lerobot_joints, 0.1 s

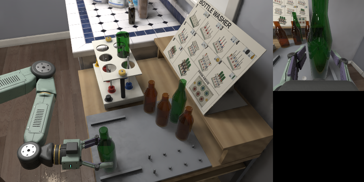R joints -39 80 107 140 9 -94 -93, 713 -194 893, 98 -14 -17, -15 -99 -1, 77. Torso joints 617. Base. Camera 689 -602 1582, 21 68 -70, 96 -28 1
{"j1.pos": -39.4, "j2.pos": 80.4, "j3.pos": 106.8, "j4.pos": 140.3, "j5.pos": 9.3, "j6.pos": -94.0, "j7.pos": -93.4, "grip.pos": 64, "t1.pos": 616.8, "forward.pos": 0.0, "left.pos": 0.0, "turn_left.pos": 0.0}

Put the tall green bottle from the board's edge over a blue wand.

{"j1.pos": -38.7, "j2.pos": 78.1, "j3.pos": 116.5, "j4.pos": 136.8, "j5.pos": 23.6, "j6.pos": -93.9, "j7.pos": -98.9, "grip.pos": 64, "t1.pos": 616.3, "forward.pos": -0.1, "left.pos": -0.1, "turn_left.pos": 0.0}
